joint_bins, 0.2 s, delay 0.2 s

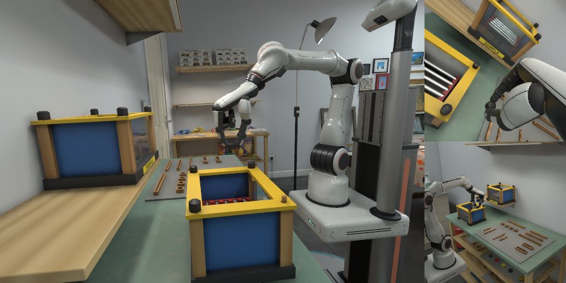R joints -25 -21 111 -37 64 14, 493 157 216, 3 -1 -100, 100 -1 3, 6, tips 22 46 177, 22 84 178, 10 64 89, -14 61 79, -31 59 72. Torso joints 356. Base. Camera 599 813 342, -7 -98 -18, -100 8 -5

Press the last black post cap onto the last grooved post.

113 129 127 117 135 142 0 128 128 128 128 128 128 128 128 128 128 128 128 128 128 128 128 128 128 128
